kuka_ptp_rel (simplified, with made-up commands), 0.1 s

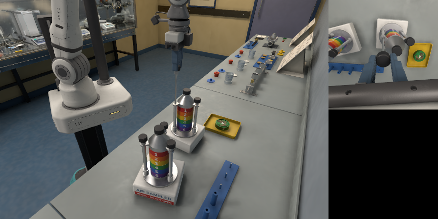R joints -46 8 108 0 65 -168, 366 318 368, -1 0 -100, -56 83 0, 25. Torso joints 556. Base. Camera 896 -47 613, -72 42 -56, 51 86 0

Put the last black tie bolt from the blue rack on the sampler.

PTP_REL {A1 0.01, A2 0.03, A3 0.09, A4 0.00, A5 -0.12, A6 -0.01}
GRIP(19.8)
